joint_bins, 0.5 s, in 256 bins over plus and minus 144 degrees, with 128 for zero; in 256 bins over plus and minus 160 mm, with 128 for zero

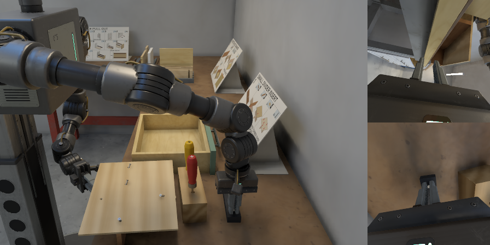R joints 84 12 -128 41 -58 24 33, 666 -280 857, 0 0 -100, -100 -8 0, 7. L joints -10 14 -86 85 41 20 -85, 198 -97 789, 67 -74 0, 0 0 100, 24. Torso joints 805. Base. Camera 530 -995 1469, -1 91 -42, 100 2 0

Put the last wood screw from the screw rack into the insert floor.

130 129 129 131 126 127 128 0 128 128 128 128 128 128 128 55 128 128 128 128
